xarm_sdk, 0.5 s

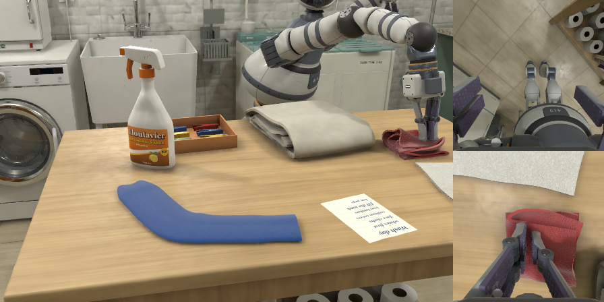R 579 -450 896, 22 -10 -97, -68 -73 -8, 6. L 287 102 1061, 0 0 -100, 0 -100 0, 120. Camera 773 -1603 1296, -52 76 -39, 83 56 0
right.set_servo_cartesian([578.9, -449.7, 896.3, -175.3, -13.3, -43.7])
right.set_gripper_position(46)
left.set_servo_cartesian([287.2, 102.2, 1061.5, -180.0, 0.0, 0.0])
left.set_gripper_position(850)

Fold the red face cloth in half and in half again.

right.set_servo_cartesian([576.4, -436.8, 927.4, -174.7, -13.0, -43.9])
right.set_gripper_position(216)
left.set_servo_cartesian([287.0, 102.2, 1061.6, -180.0, 0.0, 0.0])
